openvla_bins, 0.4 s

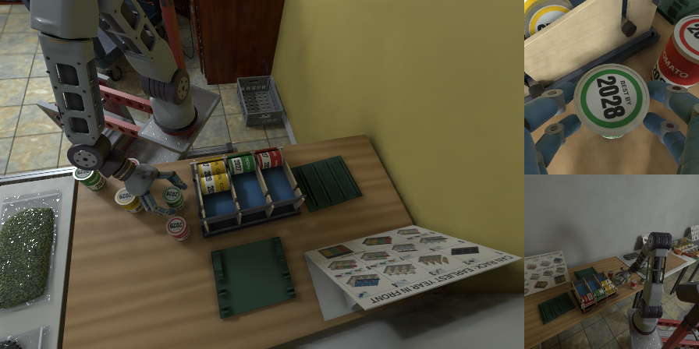R -274 75 731, 59 53 61, -27 84 -47, 66, tips 18 -41 147, 18 41 146, -18 41 146, -18 -41 146. Base. Camera 1561, 12 -46 -88

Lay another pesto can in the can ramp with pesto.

128 128 128 128 128 128 95 128 136 128 128 119 128 128 119 128 128 137 128 128 128 128
